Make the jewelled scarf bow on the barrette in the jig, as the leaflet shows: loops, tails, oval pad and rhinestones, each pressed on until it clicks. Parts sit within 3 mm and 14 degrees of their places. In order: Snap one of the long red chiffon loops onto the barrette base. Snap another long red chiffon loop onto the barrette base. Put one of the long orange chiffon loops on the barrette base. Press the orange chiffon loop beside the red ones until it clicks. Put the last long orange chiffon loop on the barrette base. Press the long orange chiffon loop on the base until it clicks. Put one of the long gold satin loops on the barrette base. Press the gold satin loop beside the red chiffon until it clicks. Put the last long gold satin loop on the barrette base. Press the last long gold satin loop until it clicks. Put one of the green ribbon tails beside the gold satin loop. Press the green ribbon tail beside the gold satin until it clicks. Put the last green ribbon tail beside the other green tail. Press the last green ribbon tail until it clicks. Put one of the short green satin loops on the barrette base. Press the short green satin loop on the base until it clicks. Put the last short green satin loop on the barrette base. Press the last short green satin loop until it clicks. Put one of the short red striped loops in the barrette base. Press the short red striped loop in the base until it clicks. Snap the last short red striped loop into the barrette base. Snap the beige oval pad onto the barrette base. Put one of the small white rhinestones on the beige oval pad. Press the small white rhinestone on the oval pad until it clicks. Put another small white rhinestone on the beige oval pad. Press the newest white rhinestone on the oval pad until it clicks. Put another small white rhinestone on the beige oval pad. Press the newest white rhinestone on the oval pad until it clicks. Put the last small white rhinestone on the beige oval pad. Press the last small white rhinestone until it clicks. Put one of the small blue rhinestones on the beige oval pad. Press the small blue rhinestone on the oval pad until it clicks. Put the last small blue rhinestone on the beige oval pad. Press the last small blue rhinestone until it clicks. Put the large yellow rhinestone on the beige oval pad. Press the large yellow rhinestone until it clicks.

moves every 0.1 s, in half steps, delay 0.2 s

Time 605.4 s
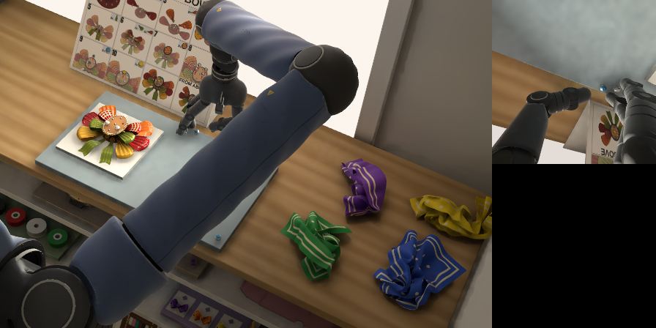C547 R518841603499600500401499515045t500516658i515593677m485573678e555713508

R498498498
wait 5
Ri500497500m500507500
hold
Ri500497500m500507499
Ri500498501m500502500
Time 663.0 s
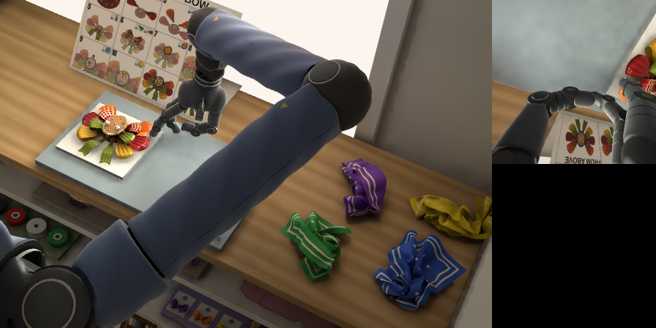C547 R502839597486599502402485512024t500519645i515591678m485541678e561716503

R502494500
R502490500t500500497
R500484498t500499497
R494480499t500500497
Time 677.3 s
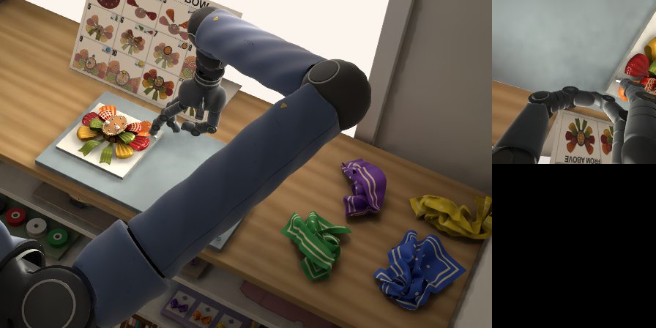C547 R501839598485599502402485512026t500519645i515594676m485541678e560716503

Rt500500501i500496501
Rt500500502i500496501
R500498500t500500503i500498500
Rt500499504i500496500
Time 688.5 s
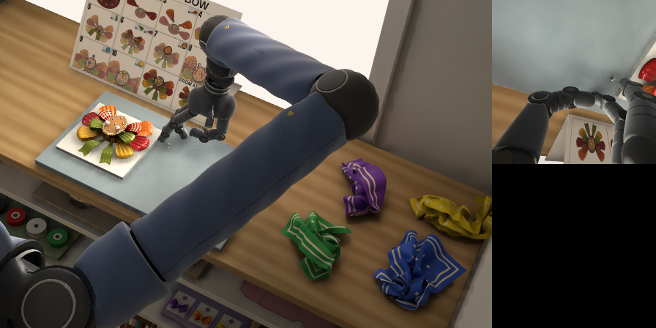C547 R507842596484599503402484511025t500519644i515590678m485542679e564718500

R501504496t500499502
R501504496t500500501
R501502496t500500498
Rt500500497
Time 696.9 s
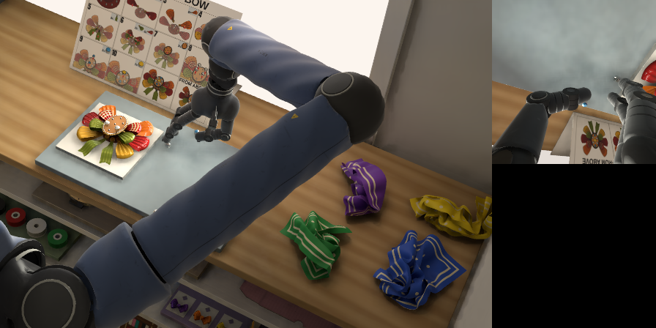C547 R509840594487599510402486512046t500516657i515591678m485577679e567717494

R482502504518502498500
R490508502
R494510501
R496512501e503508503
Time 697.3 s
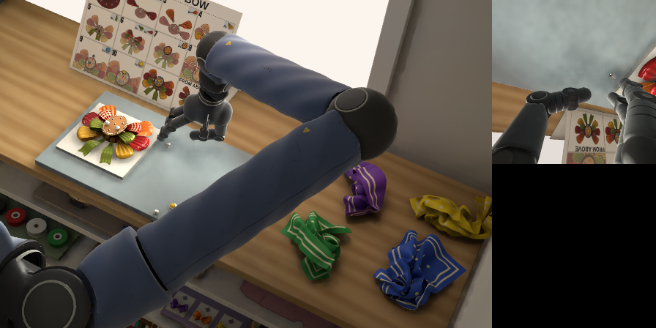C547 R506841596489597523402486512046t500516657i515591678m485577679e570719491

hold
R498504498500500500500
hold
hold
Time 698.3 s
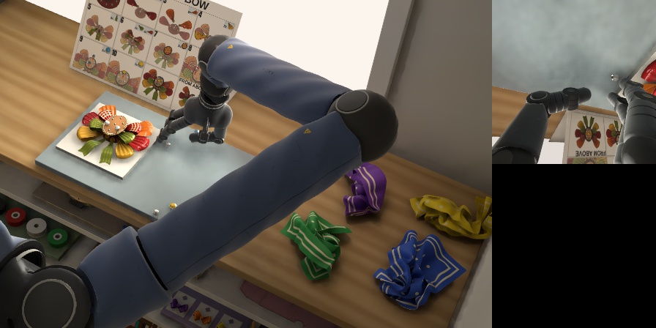C547 R506843596487597523402484512046t500516657i515592677m485577679e571720490

R499498496
R499496496
R501496496
R502494498
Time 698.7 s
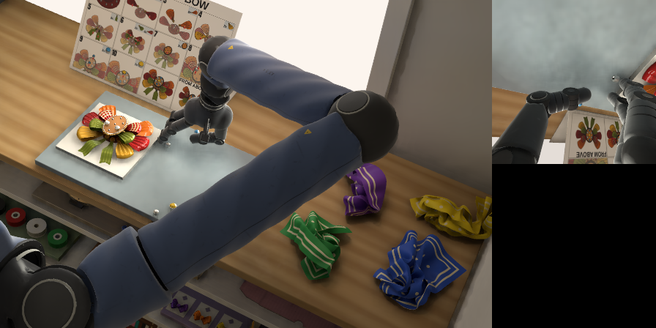C547 R506843595488597523402485512046t500516657i515592678m485577679e571720490

R502494498
R502494498
R502496498
R502496498
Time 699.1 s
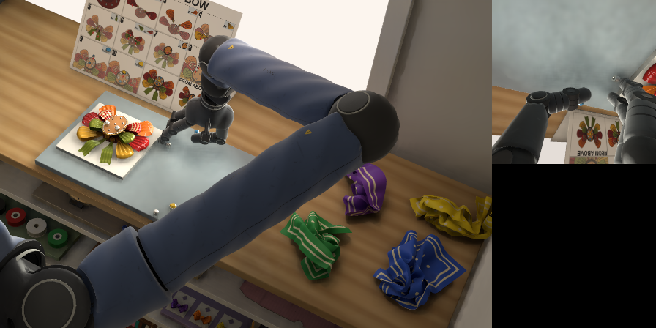C547 R507842595488597523402486511046t500516657i515591678m485577679e571720489

R502496498
R502496498
R503496497
R503494497
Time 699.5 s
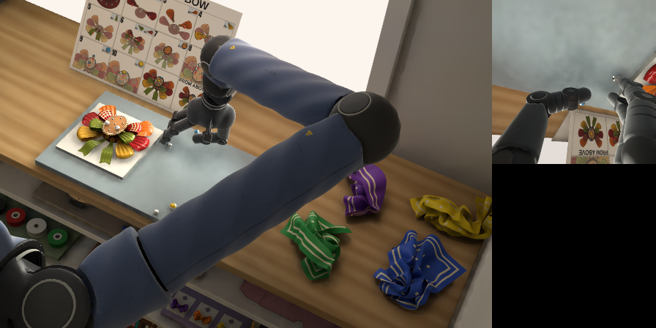C547 R508842594488597523402486511046t500516657i515591678m485577679e572720488

R503494497
hold
R502496498
hold
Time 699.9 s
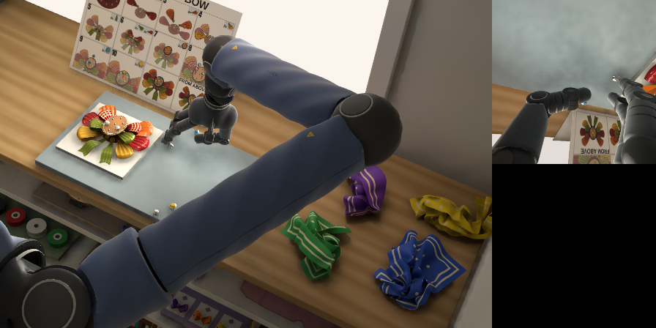C547 R509841594488597523402486512046t500516657i515591678m485577679e572720488

hold
hold
hold
R500496498
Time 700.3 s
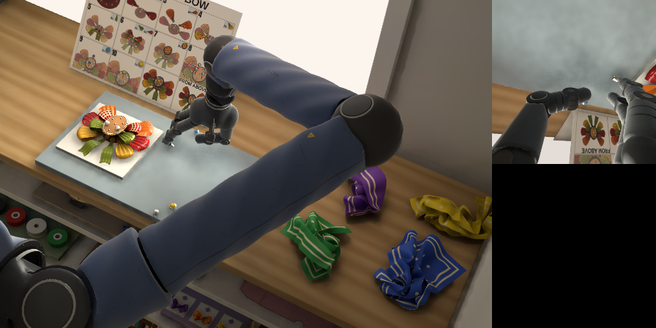C547 R510841594488597523402486512046t500516657i515591678m485577679e572719487

hold
R501494496
hold
R499496496
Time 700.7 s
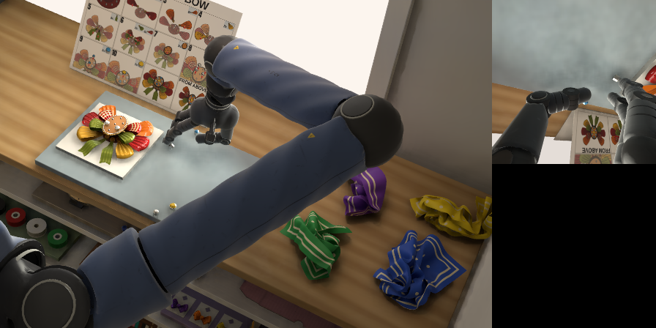C547 R510841593488597523402486512046t500516657i515591678m485577679e573719487

R500496498
R500496498
R500496498
R500496498
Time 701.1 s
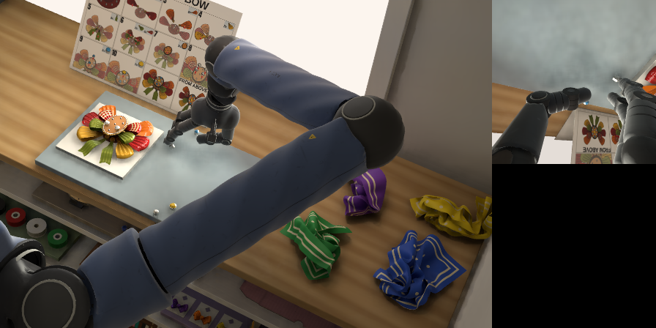C547 R511841593488597523402486512046t500516657i515591678m485577679e573719486

hold
hold
hold
hold
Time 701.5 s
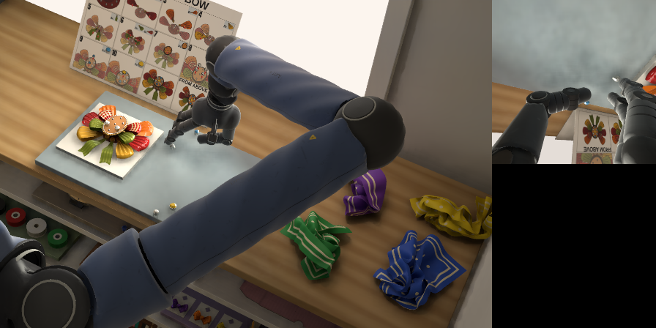C547 R511840593488597523402486512046t500516657i515591678m485577679e573719486

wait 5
R497484505487492497500
R496472509474486494500e446460561
R492462510470486486500
R490462502473490481500
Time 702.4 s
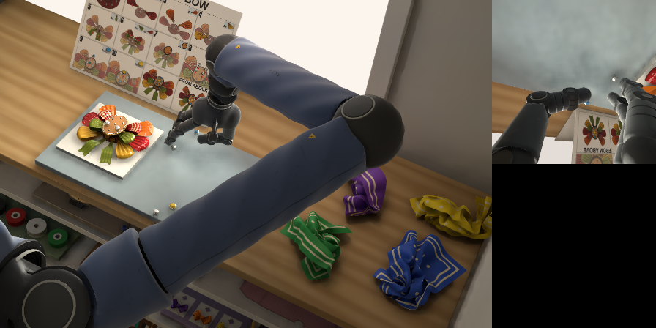C547 R511839593489598516401487508046t500516657i515591678m485577679e568715492

R493474497483494487500
hold
hold
R498498500500500498500
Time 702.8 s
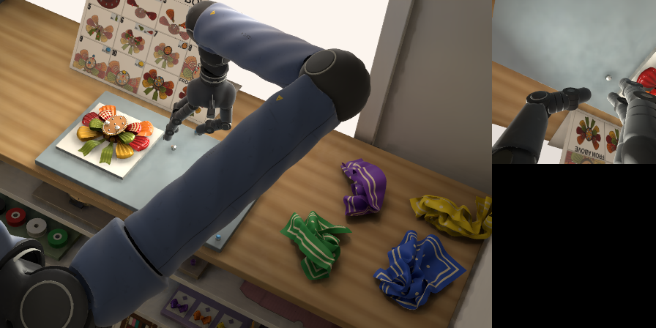C547 R510833593497600501400497503046t500516657i515591678m485577679e558708500

Rt500480512i500477503m500477500
R494496499500498498500t500431520i500473501m500484499
R493498497500496498500t500420517i500486499m500497499
R493502497502494498500t500438507i500498498m500509499
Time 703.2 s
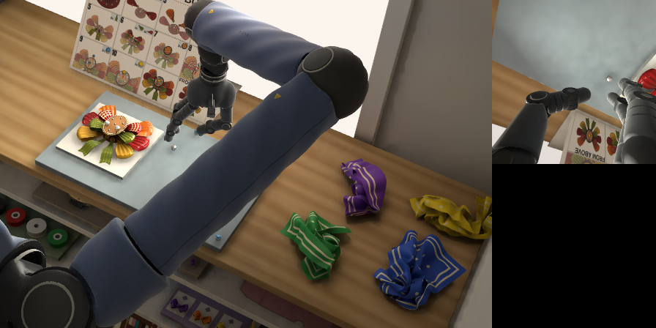C547 R510833594498600500400498503044t500505664i515579680m485566679e557707501

R493504497502492498500t500468499
R493502497500490498500m500504500
R492502500499490496500
R492504500501490496500
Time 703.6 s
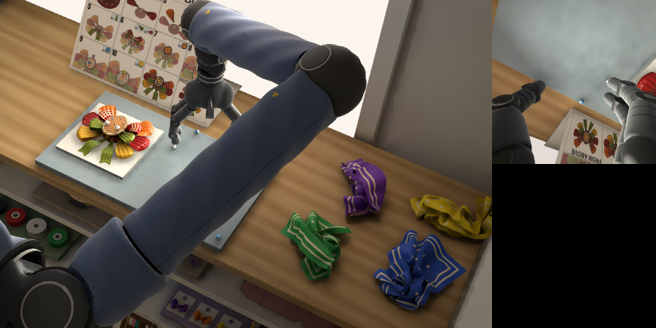C547 R509834593499600500400499498116t500431677i515570678m485569678e556707502

R493506497501492496500
R495506497500494498500
R496508499500496498500
R496508501
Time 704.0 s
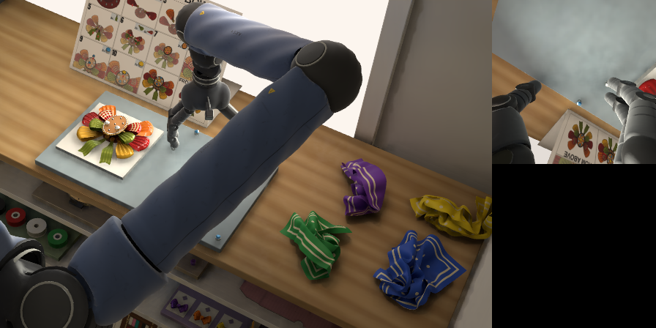C547 R508836593502600501400502491119t500429677i515570678m485571678e554707504

R496506499
R498502498
hold
hold
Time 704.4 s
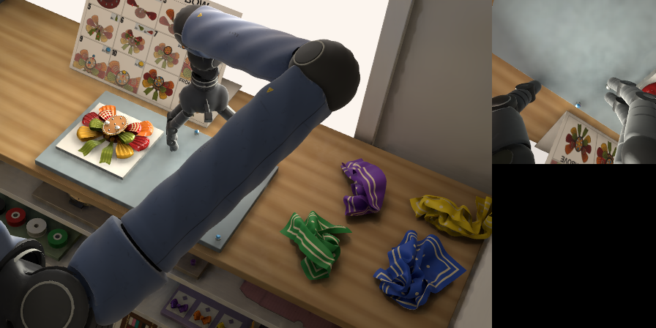C547 R508838593502600500401502490120t500429677i515570678m485571678e554708505

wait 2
R498500498e498500500
R498502498
R498504498
R496502499
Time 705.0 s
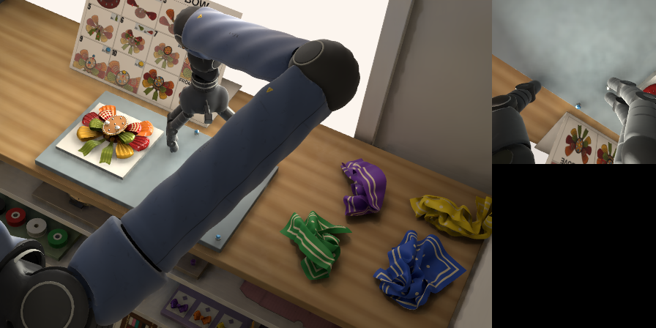C547 R508839593502600500401502490120t500429677i515570678m485571678e554707505

R496502499
hold
hold
hold
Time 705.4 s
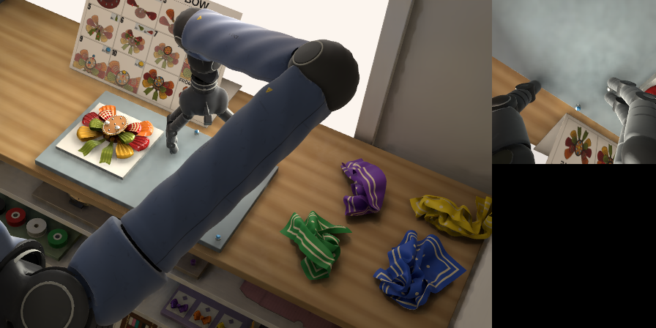C547 R508839593502600500401502490120t500429677i515570678m485571678e554708505

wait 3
R498500500
R498502500
R498504498
R498502498
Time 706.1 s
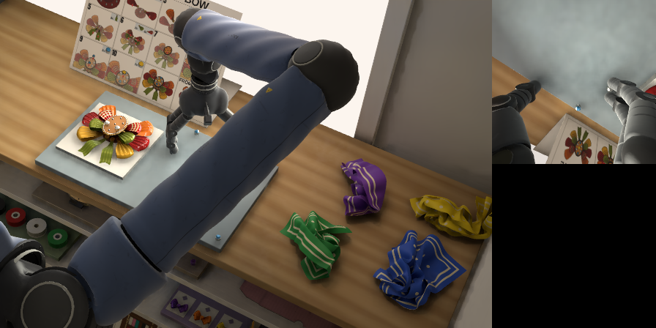C547 R508840593502600500401502490120t500429677i515570678m485571678e554708505

R498502498
hold
R498502498
hold
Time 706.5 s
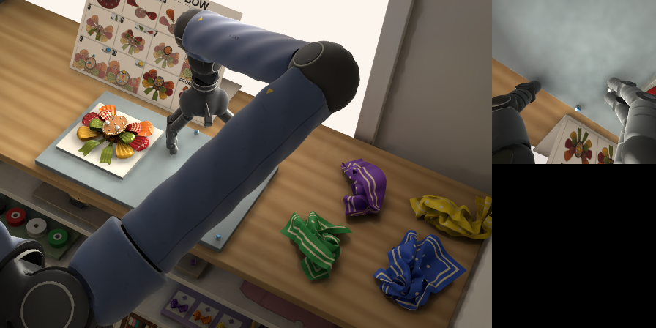C547 R508840593502600500401502490120t500429677i515571678m485571678e554709505

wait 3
R498504498
hold
Rm500499500
hold
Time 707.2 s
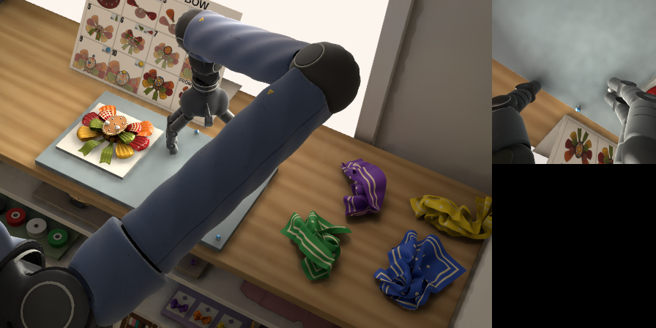C547 R508840593501600500401501490120t500429677i515571678m485571678e555709505

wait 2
R498500498i500500499
R497498497
R495496497
R496494499
R498492498i500500501
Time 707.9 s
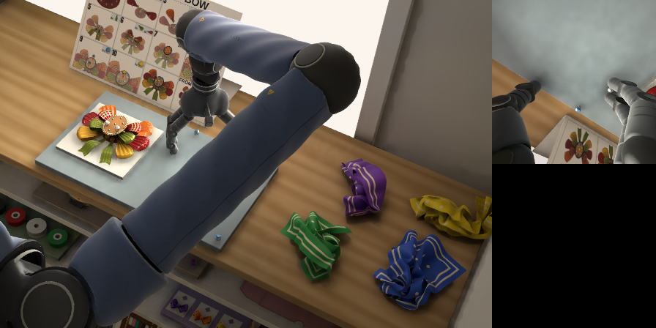C547 R508840593501600500401501490119t500428677i515570677m485571678e555709505

R498490500
hold
hold
R498498498
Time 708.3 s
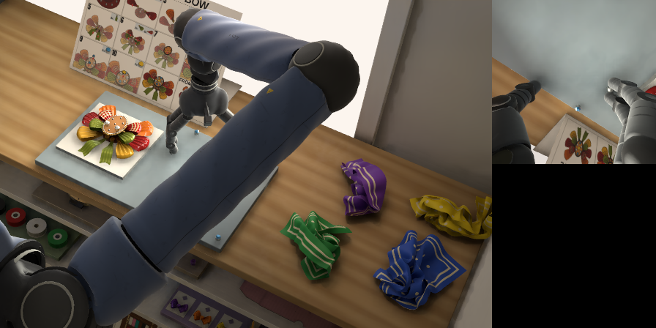C547 R508839593502600501401502490119t500428677i515571678m485570678e554708505

hold
Rm500501500
hold
hold
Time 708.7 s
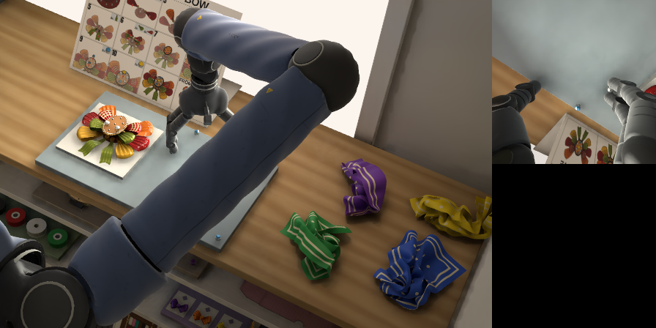C547 R508839593502600500401502490119t500428677i515571678m485570678e554708505

hold
hold
hold
hold
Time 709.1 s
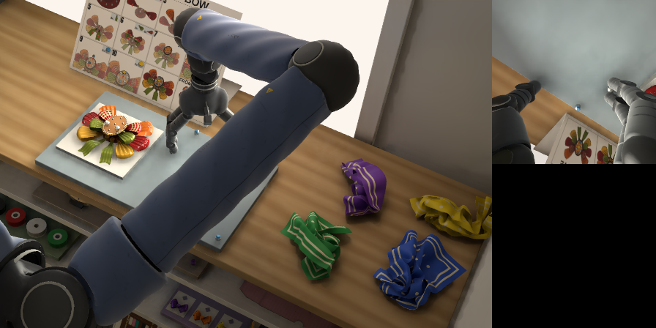C547 R508839593502600500401502490120t500428677i515571678m485571678e554708505

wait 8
Rm500500501
hold
hold
hold
hold
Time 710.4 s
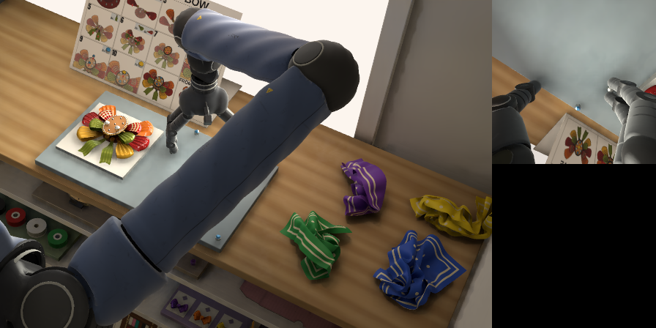C547 R508839593502600500401502490120t500428677i515571678m485571679e554708505

Rm500500499
hold
hold
hold
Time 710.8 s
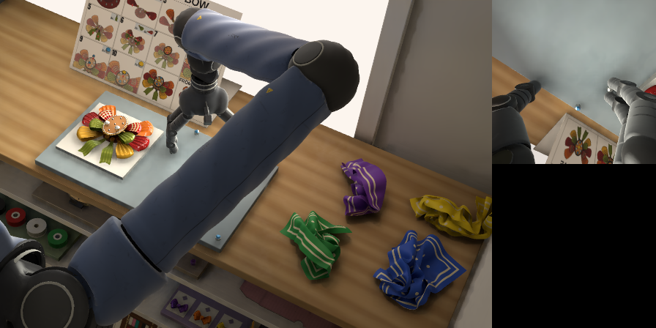C547 R508839593502600500401502490119t500428677i515571678m485570678e554708505

hold
hold
hold
hold
hold
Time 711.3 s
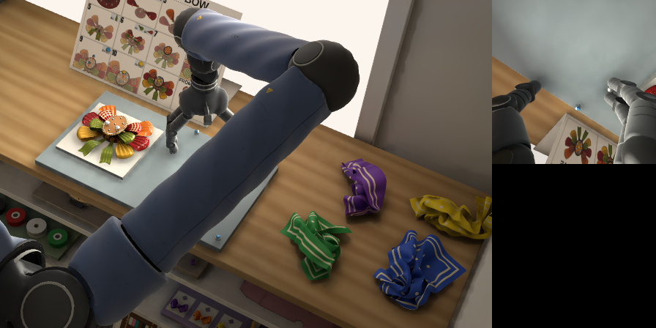C547 R508839593502600500401502490119t500428677i515571678m485570678e554708505

hold
hold
Rm500501500
hold
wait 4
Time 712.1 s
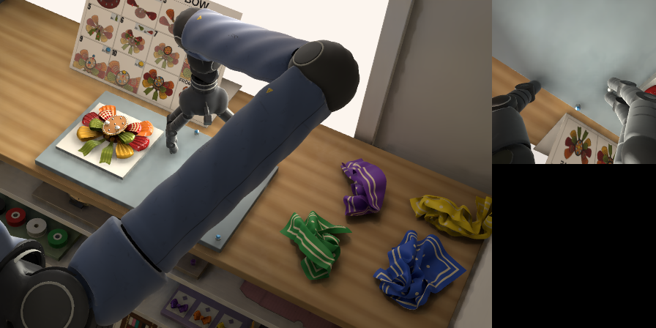C547 R508839593502600500401502490120t500428677i515571678m485571678e554708505

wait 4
Ri500500499m500500499
hold
hold
hold
Rm500500501
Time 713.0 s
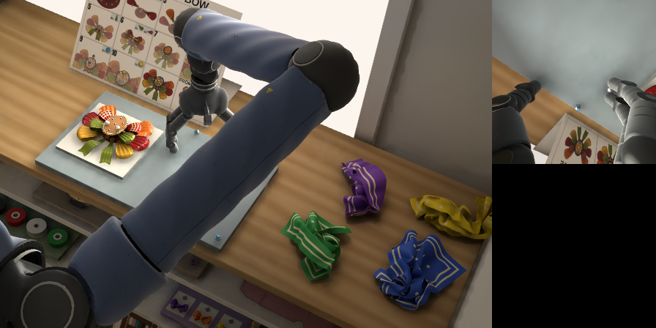C547 R508839593502600500401502490120t500428677i515570677m485571677e554708505

Ri500500501
hold
hold
Rm500499500
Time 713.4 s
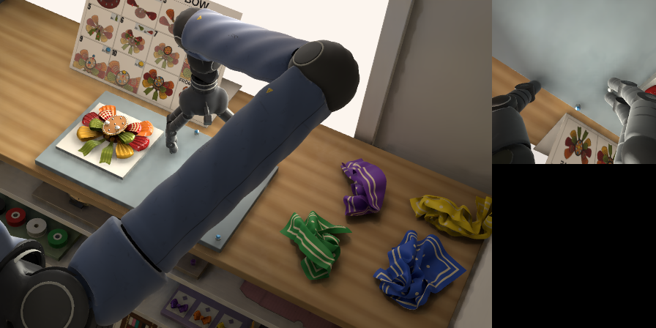C547 R508839593502600500401502490120t500428677i515571678m485571678e554708505

hold
hold
hold
hold
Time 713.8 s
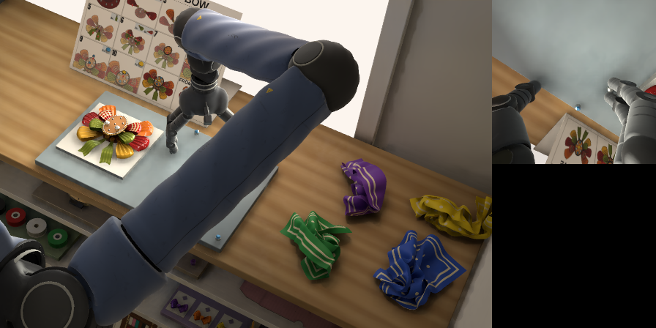C547 R508839593502600500401502490119t500428677i515571678m485570678e554708505

hold
hold
hold
Rm500501500
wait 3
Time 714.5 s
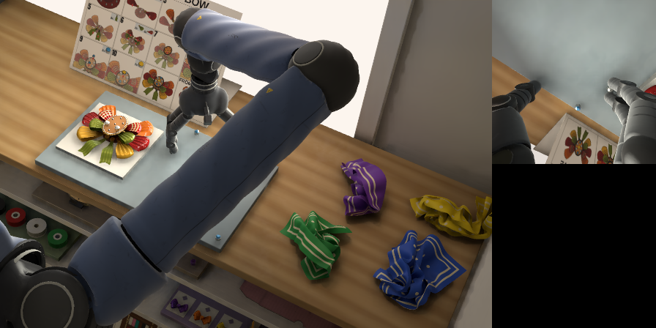C547 R508839593502600500401502490120t500428677i515571678m485570678e554708505

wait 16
R498496500
R496494501
R496492499
R496490499
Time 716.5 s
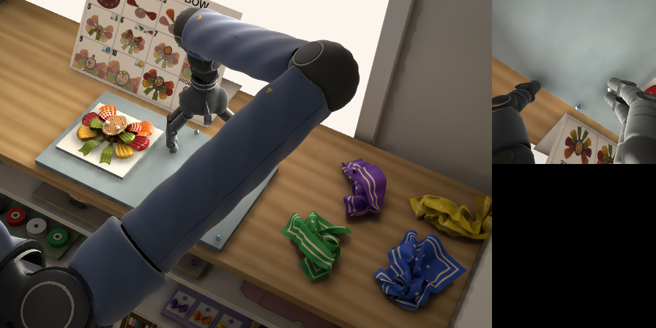C547 R508839593502600500401502490120t500428677i515571678m485571678e554708505

R498490498
R496488499
R496488499500498500500
R496486501i500499500
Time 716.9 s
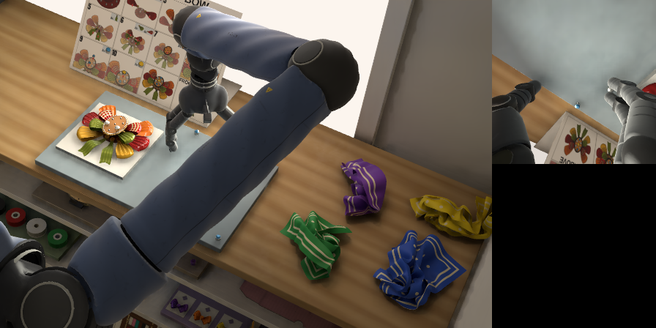C547 R508837593502600501401502490120t500428677i515571678m485571678e554707505

R494484501500498500500
R493482504500496500500i500499499
R491482504500496500500
R489482505500494500500
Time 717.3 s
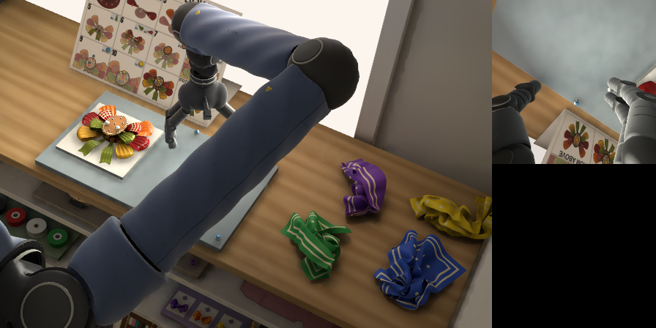C547 R507835594502600501401502487119t500428677i515570678m485571678e553706504

R487484505500492500500
R485484505500492500500i500501500e487490507
R483484508500492500500
R481484508500490500500i500501501
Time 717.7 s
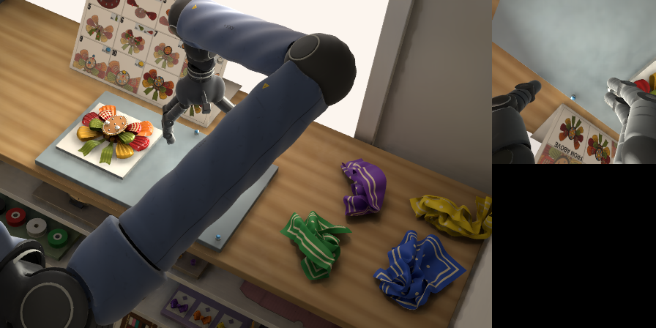C547 R505832595502600501402502482119t500428677i515570677m485571678e551703505

R481484508500490500500
R480484511500488500500
R476484513500486500500m500500499
R475486516500486500500
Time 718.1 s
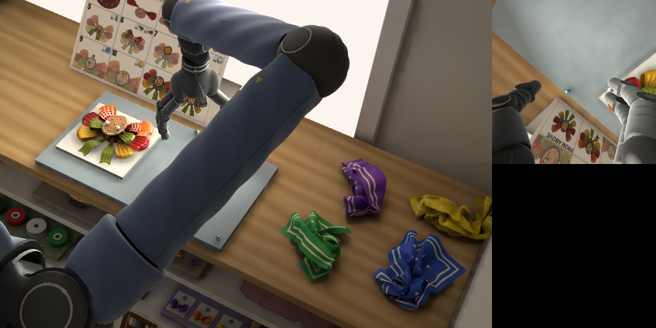C547 R501829597502600501403502475120t500428677i515571678m485571678e548701507

R475488516500486500500
R474490514500486500500
R472492512502486500500
R472492512502486500500m500500501e477492517
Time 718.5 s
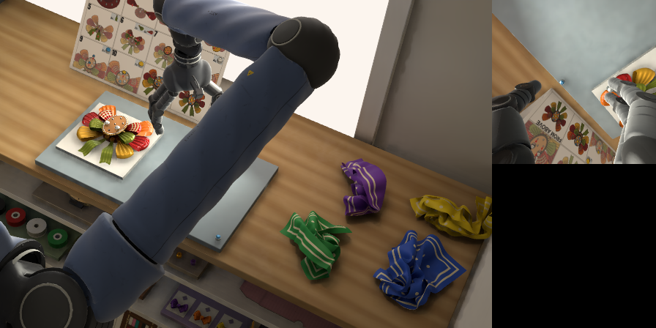C547 R496827600501600501407501464120t500428677i515571678m485570677e544700510

R470494513500484500500
R468494513500484500500
R470496511500486500500
R472496510500486500500
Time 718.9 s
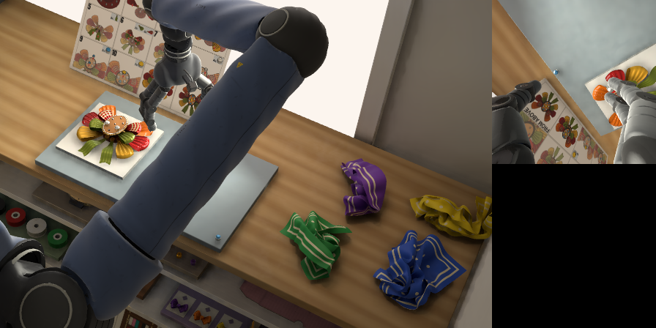C547 R490826603501600501411502454120t500428677i515571678m485571678e539698513

R472496510500486500500
R470498511500488500500
R472498512502490500500
R474500512502490500500
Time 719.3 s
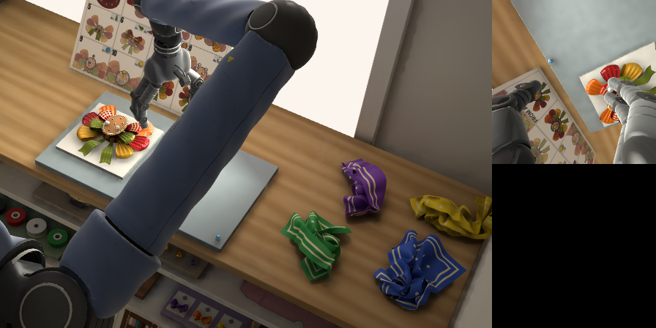C547 R484825606501600501416502445120t500428677i515571678m485570678e535697517

R475500510500490500500
R475500510500490500500
R477500509500492500500
R479500509500492500500
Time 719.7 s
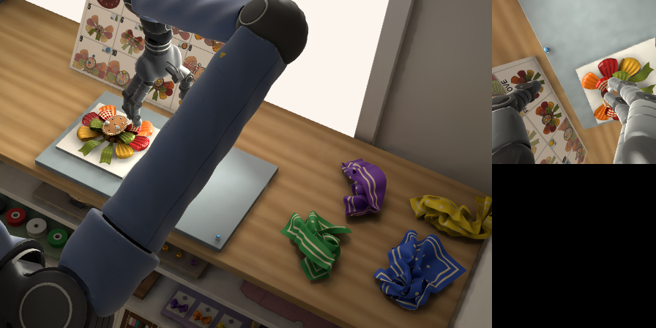C547 R480826609501600501421502439120t500428677i515571678m485570678e531698520

R481500506500494500500
R482498504500496500500
R484500503502496500500e488500509
R484500503
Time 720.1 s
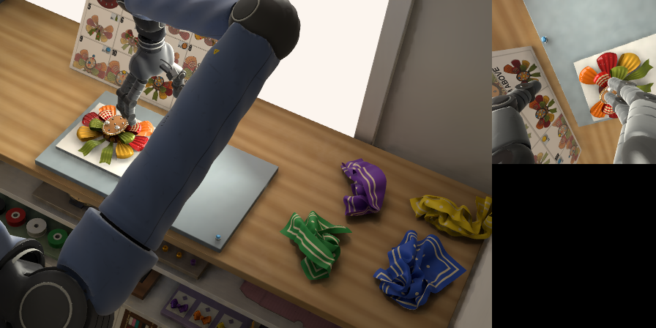C547 R476827610501600501424502436120t500428677i515571678m485570678e529698522

R486500503500498500500
R488502501i500499500
R490502500
R492500502
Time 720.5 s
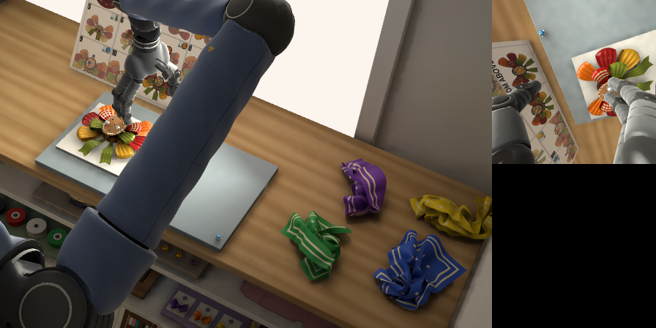C547 R473827611501600501425502434120t500428677i515571678m485570678e527698523

R494498501
R494498499
R496500499
hold
